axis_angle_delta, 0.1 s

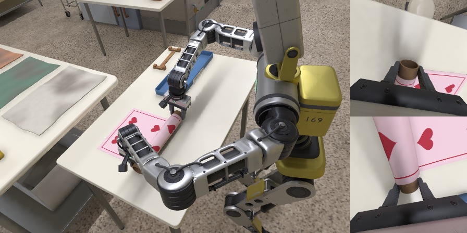R 431 -67 857, 10 -3 -99, 96 -27 11, 46. L 514 231 858, 11 -3 -99, 96 -27 11, 46. Base. Camera 137 688 1668, 27 -65 -71, -96 -25 -13

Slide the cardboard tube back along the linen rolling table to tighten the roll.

right position: -1.3 0.3 0.1; rotation: 0.28 0.96 0.00 5.6; gripper: 4.2
left position: -1.2 0.4 0.0; rotation: 0.28 0.96 0.00 5.6; gripper: 4.2
base: 0.0 0.0 0.0
